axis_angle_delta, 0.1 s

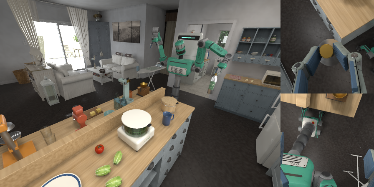R 473 -212 672, 0 0 -100, 0 -100 0, 116. L 331 560 459, 54 -21 -81, -36 -93 0, 23. Base. Camera 1870 743 804, -69 -58 -44, -65 75 3

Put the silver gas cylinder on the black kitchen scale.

right position: 0.0 0.0 0.0
left position: -0.1 0.0 0.2; rotation: -0.19 -0.95 0.24 0.1; gripper: 0.0
base: 0.0 1.7 0.0
